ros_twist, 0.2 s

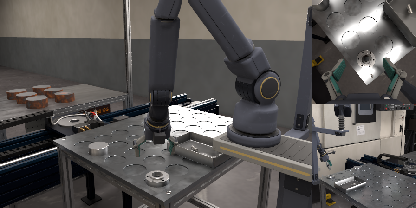R 381 88 93, 35 -26 -90, -60 -80 0, 96. Camera -172 654 456, 67 -70 -25, -72 -69 -1

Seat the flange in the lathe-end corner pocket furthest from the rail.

twist: {linear: {x: 0.029, y: 0.010, z: 0.126}, angular: {x: 0.00, y: 0.00, z: 0.00}}
gripper: {position: 0.096}
